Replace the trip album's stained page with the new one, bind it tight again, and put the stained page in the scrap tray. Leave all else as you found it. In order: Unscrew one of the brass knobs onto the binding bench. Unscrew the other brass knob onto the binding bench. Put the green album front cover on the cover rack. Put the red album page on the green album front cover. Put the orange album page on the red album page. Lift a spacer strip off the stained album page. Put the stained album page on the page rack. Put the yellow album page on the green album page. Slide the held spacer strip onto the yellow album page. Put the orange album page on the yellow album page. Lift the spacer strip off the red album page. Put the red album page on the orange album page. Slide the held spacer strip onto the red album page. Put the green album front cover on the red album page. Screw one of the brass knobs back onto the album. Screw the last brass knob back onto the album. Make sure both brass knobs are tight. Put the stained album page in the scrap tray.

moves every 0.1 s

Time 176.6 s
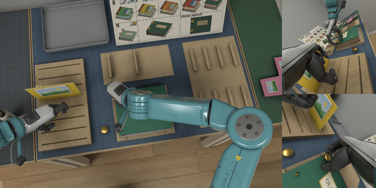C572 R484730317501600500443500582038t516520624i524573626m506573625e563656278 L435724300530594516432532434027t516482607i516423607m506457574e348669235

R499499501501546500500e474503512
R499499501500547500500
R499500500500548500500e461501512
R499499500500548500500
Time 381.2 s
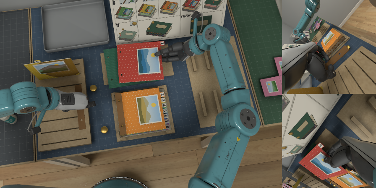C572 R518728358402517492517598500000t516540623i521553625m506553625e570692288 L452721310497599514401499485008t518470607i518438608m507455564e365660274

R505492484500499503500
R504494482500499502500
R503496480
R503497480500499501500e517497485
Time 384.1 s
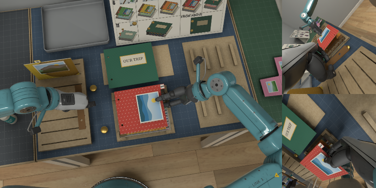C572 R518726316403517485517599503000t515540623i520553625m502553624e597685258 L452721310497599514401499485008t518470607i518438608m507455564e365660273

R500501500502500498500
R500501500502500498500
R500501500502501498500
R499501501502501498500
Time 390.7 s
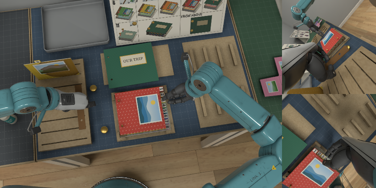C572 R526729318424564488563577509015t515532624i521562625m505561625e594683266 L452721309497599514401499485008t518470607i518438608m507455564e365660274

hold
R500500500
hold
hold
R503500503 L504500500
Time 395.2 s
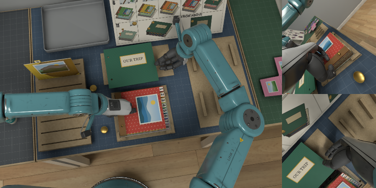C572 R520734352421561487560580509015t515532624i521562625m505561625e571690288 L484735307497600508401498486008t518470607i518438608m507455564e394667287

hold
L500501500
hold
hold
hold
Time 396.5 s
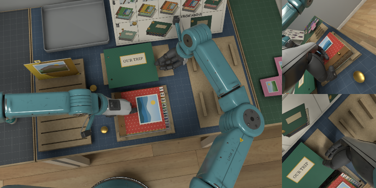C572 R520734352421561487560580509015t515532624i521562625m505561625e571690288 L484736307497600508401498485017t517476607i517431608m507456567e394667287

Lm500500506
Lt499502499m500500505
hold
Lm500501502
Li499499499m500500501
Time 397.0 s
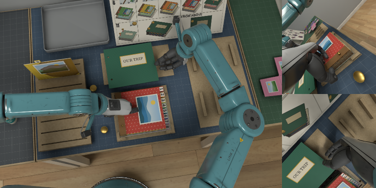C572 R520734352421561487560580509015t515532624i521562625m505561625e571690288 L484736307497600508401498485023t516480606i517427608m507457574e394667287

hold
Li499500500
Li500501500
L500498500
L501493500
L500487500
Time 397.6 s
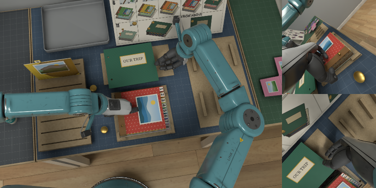C572 R520734352421561487560580509015t515532624i521562625m505561625e571690288 L485735307497600507401498485023t516480606i517427607m506456574e394667287

L497482499
L491479497499500500500
L481479492e480485493
L471481489498500499500
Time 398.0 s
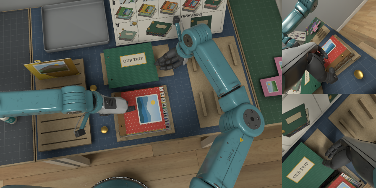C572 R520734352421561487560580509015t515532624i521562625m505561625e571690288 L480726305497600507401498485023t516480606i517427607m506456574e389662286

L466486487
L464491486
L463494485499500500500e465495482
L462495484498500500500
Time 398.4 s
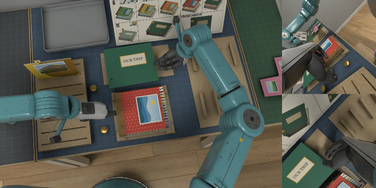C572 R520734352421561487560580509015t515532624i521562625m505561625e571690288 L465722300498600506401499485023t516480606i517427607m506456574e373659279

L462496484
L463496485
L463497485498500500500e468500472
L462498485
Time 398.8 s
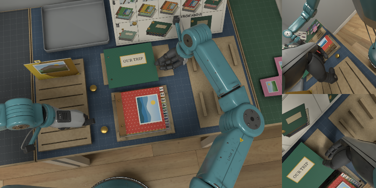C572 R520734352421561487560580509015t515532624i521562625m505561625e571690288 L449720293498600504401499485023t516480606i517427607m506456574e358659268

L462499484
L463500484
L464500485498501500500
L464501485
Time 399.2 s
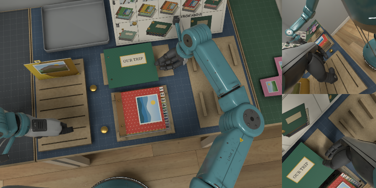C572 R520734352421561487560580509015t515532624i521562625m505561625e571689288 L433719286499600503401499486023t516480606i517427607m506456574e345662253

L463502484
L463502484
L464501486499500500500
L466501487498500500500
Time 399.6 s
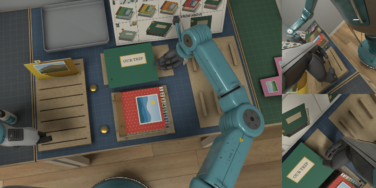C572 R520734352421561487560580509015t515532624i521562625m505561625e571689288 L418720280500600502401500486023t516480606i517427607m506456574e337666235

L470502488
L475502490
L481500493
L487499496
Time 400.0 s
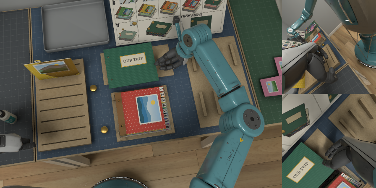C572 R520734352421561487560580509015t515532624i521562625m505561625e571689288 L407721276500600500401500486023t516480606i517427607m506456574e334667222

L494500498
hold
hold
R498500500
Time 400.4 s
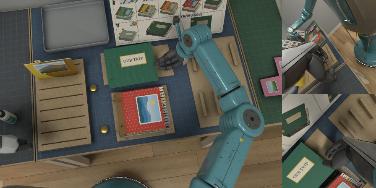C572 R520734352421561487560580509015t515532624i521562625m505561625e571689288 L405721275499600500401499486023t516480606i517427607m506456574e334668221

R497501500
R495502499500499500500
R493503498
R492502498501499500500
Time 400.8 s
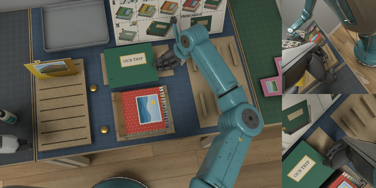C572 R518735352422561487560580509015t515532624i521562625m505561625e570690288 L405721275499600500401499486023t516480606i517427607m506456574e334668221

R491500499
R491500499
R492500500500500501500
R494500500499500502500
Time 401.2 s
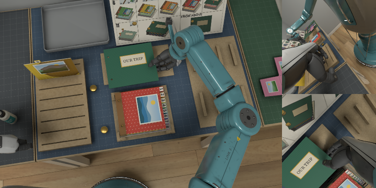C572 R514735351421560487560580510015t515532624i521562625m505561625e569691289 L405721275499600500401499486023t516480606i517427607m506456574e334668221

R496499500499500503500
R498498499499500505500
R499496500499500508500
R501496500499500509500
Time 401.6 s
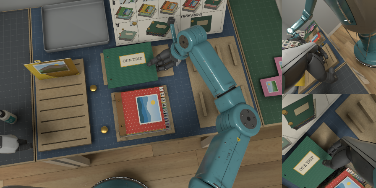C572 R513733351416553486552585509015t515532624i521562625m505561625e569691288 L405721275499600500401499486023t516480606i517427607m506456574e334668221

R501496500499500509500
R502497500498500508500
R502497501498500508500
R501497500499500508500
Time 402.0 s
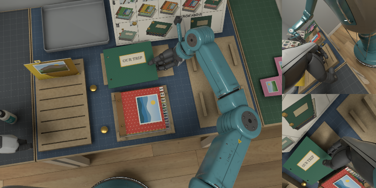C572 R514732351410542485541591507015t515532624i521562625m505561625e570693287 L405721275499600500401499486023t516480606i517427607m506456574e334668221

R500497500499500509500
R501498501499500509500
R501499501498500508500e502501500
R501499500498500506500
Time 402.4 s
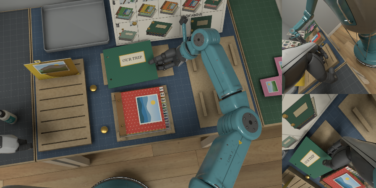C572 R514730351406530484530595505015t515532624i521562625m505562625e571694287 L405721275499600500401499486023t516480606i517427607m506456574e334668221

R501499500499500505500
hold
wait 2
Rt500503500i500498500m499498500
Rt500505500i500495500m499495500
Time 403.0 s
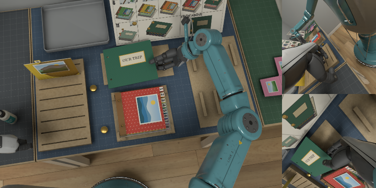C572 R514730351405527484527596504014t515532624i521562625m504561625e571694286 L405721275499600500401499486023t516480606i517427607m506456574e334668221

Rt500505500m500495500
Rt500505500i500495500m500495500
Rt500504500i500495500m500495500
Rt500504500i500495500m500495500
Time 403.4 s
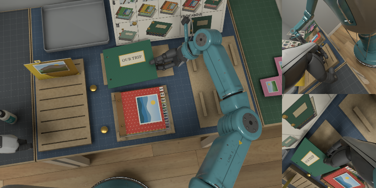C572 R514730351405527484527596504002t515538624i521556626m504555626e571694286 L405721275499600500401499486023t516480606i517427607m506456574e334668221

Rt500504500i500495500m500495500
Rt501509497i500494498m500497498
Rt503527487i499483491m501491494
Rt506542473i498473483m501486490
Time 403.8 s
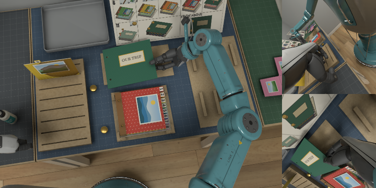C572 R514730351405527484527596504000t515540624i523553625m504553625e571694286 L405721275499600500401499486023t516480606i517427607m506456574e334668221

Rt507544469i495471481m501484490
Rt507544470i493473483m500482489
Rt508543471i496471482
R500499500500500501500
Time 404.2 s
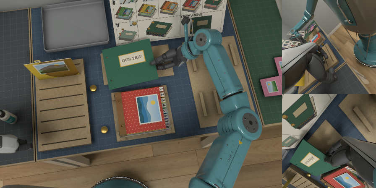C572 R514730351405527484527596504000t514542623i521552625m503554625e571694286 L405721275499600500401499486023t516480606i517427607m506456574e334668221

R500499500500500503500m502482490
R501499499499500504500
R502498499499500505500
R502496499499500506500
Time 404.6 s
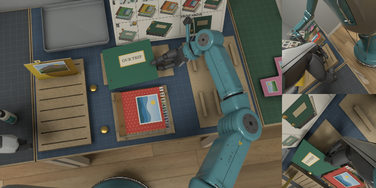C572 R514729351404522484522598503000t514542623i521552625m503554625e571695286 L405721275499600500401499486023t516480606i517427607m506456574e334668221

R504495497499500506500
R506493492498500506500
R507492487499500505500
R507493484499501504500
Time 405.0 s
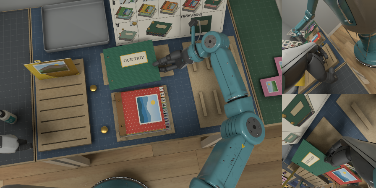C572 R516726348402514484514599502000t514542623i521552625m503554625e575696283 L405721275499600500401499486023t516480606i517427607m506456574e334668221

R507495482
R506497482
R506497482500500501500
R506498481
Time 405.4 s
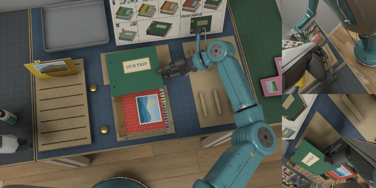C572 R519724340402512485512599501000t514542623i521552625m503554625e582696276 L405721275499600500401499486023t516480606i517427607m506456574e334668221

R506499481500500501500
R505499481
R504499480
R504499480t510543471
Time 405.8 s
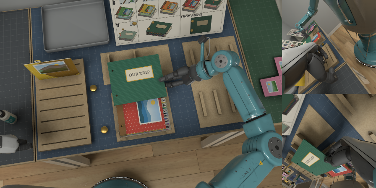C572 R521724332402511485511599501000t514542623i521552625m503554625e588695269 L405721275499600500401499486023t516480606i517427607m506456574e334668221

R505499481500500501500
R505500481
R505501481
R505501480
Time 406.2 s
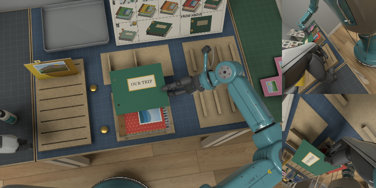C572 R523724324402511485511599501000t514542623i521552625m503553625e594691262 L405721275499600500401499486023t516480606i517427607m506456574e334668221

R506501480
R505501481
R504502481
R504502480
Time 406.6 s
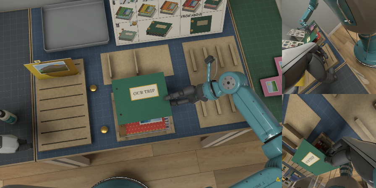C572 R525725316402511485511599501000t514542623i521552625m503553625e598686255 L405721275499600500401499486023t516480606i517427607m506456574e334668221

R503502481
R503502484500501500500
R502501488
R502501491
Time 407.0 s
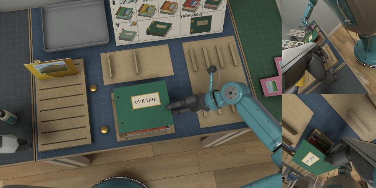C572 R526725309402511486511599501000t514542623i521552625m503553625e601679249 L405721275499600500401499486023t516480606i517427607m506456574e334668221

R501501494
hold
hold
Rt511543471
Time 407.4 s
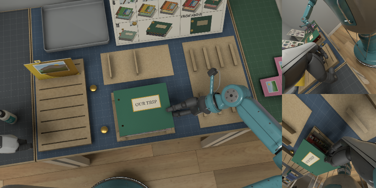C572 R526726307402511486511599501000t514542623i521552625m503553625e602678249 L405721275499600500401499486023t516480606i517427607m506456574e334668221

hold
hold
hold
R500501500499500499500
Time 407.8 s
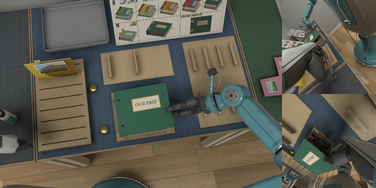C572 R526726307402511486511599501000t515541623i521552625m503553625e601678249 L405721275499600500401499486023t516480606i517427607m506456574e334668221

hold
R500502500499500499500
R500502500499501499500
R500502500499501499500
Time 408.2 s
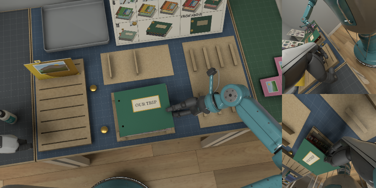C572 R526726307402512486513599499000t515541623i521552625m503553625e601679249 L405721275499600500401499486023t516480606i517427607m506456574e334668221

R501502500499500499500
R500502500499500499500
R500501500499501499500
R500501500499501499500
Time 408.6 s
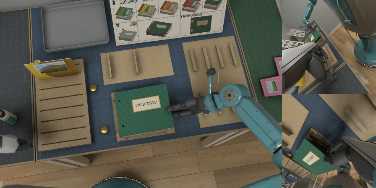C572 R526727307402514487514599498000t515541623i521552625m503553625e601679249 L405721275499600500401499486023t516480606i517427607m506456574e334668221

R500501500500500499500
hold
hold
hold
R500500499
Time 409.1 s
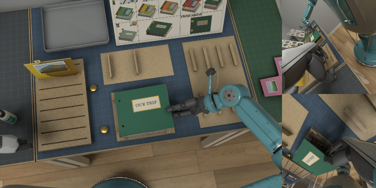C572 R526728307402515487515599498000t515541623i521552625m503553625e601679249 L405721275499600500401499486023t516480606i517427607m506456574e334668221

R500500499501501500500
R500501499
R500501499501501499500
R500501500501500499500
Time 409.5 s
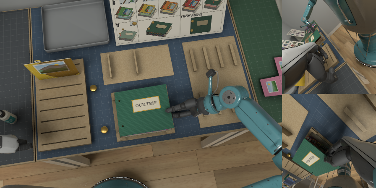C572 R526728307402516488516599499000t515541623i521552625m503553625e601678249 L405721275499600500401499486023t516480606i517427607m506456574e334668221

R499501500501500499500
hold
R500500500500500499500
R500501500501500498500
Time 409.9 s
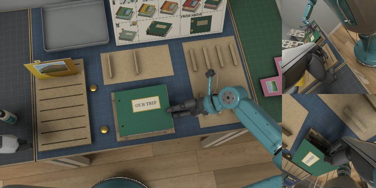C572 R526728307402517488517599500000t515541623i521552625m503553625e602678249 L405721275499600500401499486023t516480606i517427607m506456574e334668221

hold
R500500499501500498500
hold
R500499500501500498500
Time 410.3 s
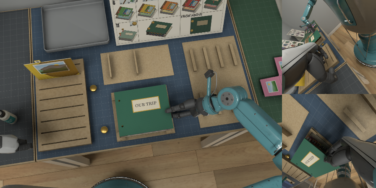C572 R526728307403519488519598501000t515542623i521552625m503553625e602677248 L405721275499600500401499486023t516480606i517427607m506456574e334668221

hold
hold
hold
R500500500500500501500
R500499501500500502500
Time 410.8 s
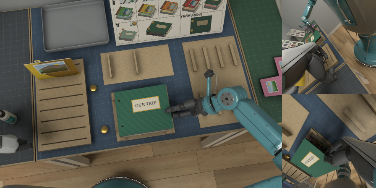C572 R526728307403520488520598502000t515542623i521552625m503553625e602677248 L405721275499600500401499486023t516480606i517427607m506456574e334668221

R500499501499500503500
R500499501
R500500502500500501500
R499500502
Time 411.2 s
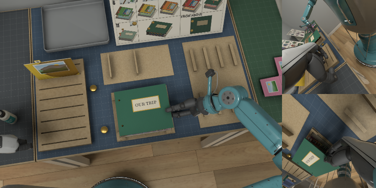C572 R526728307402517488517599501000t515542623i521552625m503553625e602678249 L405721275499600500401499486023t516480606i517427607m506456574e334668221

hold
Ri497469481
hold
hold
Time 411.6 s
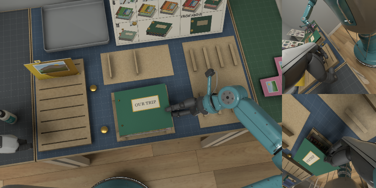C572 R526728307402517488517599502000t515541623i521552625m503552625e601678249 L405721275499600500401499486023t516480606i517427607m506456574e334668221

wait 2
R500501500
R500502500501500500500
R500502501502500499500
R500501501502500498500
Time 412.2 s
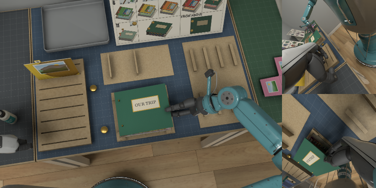C572 R526729308402518488518598503000t515541623i521552625m503552625e601678249 L405721275499600500401499486023t516480606i517427607m506456574e334668221

R500500501501500497500
R500499500501500497500
R500499500501500497500
hold
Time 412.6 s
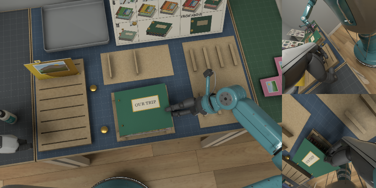C572 R526728308403523489522597504000t515541623i521552625m503552625e601678249 L405721275499600500401499486023t516480606i517427607m506456574e334668221

R500500500500500499500
hold
hold
Rt507534480i498476486m501488493
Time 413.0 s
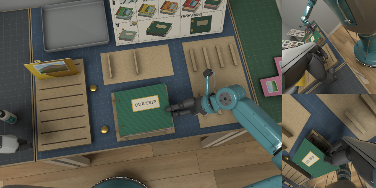C572 R526729308403523489523597504000t515541623i521552625m503552625e601678249 L405721275499600500401499486023t516480606i517427607m506456574e334668221

Rt502513495i499491496m501496498
Rt500499500i500501500m501500500
Rt501499500m502501500
Rt501499500i500502500m500502500
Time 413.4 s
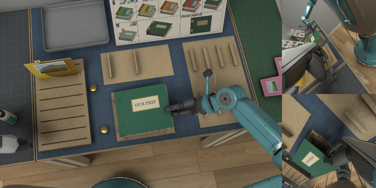C572 R526729308403523489523597504001t515539624i521554625m503554625e601678249 L405721275499600500401499486023t516480606i517427607m506456574e334668221

Rt501499500i500502500m500502500
Rt500495500i500506500m500506500
Rt500493500i500507500m501507500
Rt500495500i500505500m501505500
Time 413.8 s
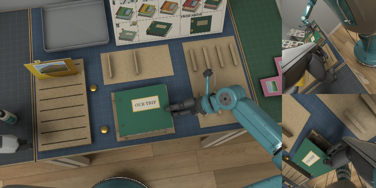C572 R526729308403523489523597504012t515534624i521561625m504561625e601678249 L405721275499600500401499486023t516480606i517427607m506456574e334668221

hold
hold
hold
R499500500500500498500
R498500500500500496500
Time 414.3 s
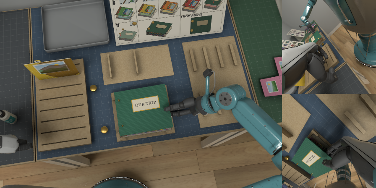C572 R526729308404524489524597504014t515533624i521562625m504562625e601678249 L405721275499600500401499486023t516480606i517427607m506456574e334668221

R497500500500499494500
R497500500500499492500
R498500500500499491500
R498500500500499491500
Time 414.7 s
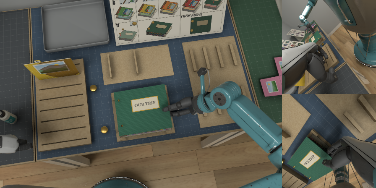C572 R525729308407534488534594505014t515533624i521562625m504562625e601680251 L405721275499600500401499486023t516480606i517427607m506456574e334668221

R498501500500499492500
R498502500501499492500
R499502500501499492500
R499501500501499492500
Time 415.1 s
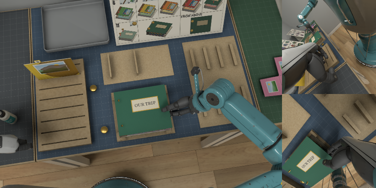C572 R524730308412546487545589506014t515533624i521562625m504562625e599683254 L405721275499600500401499486023t516480606i517427607m506456574e334668221

R500502500501499491500
R501502500502500491500
R503501501501500493500
R504500501501500495500
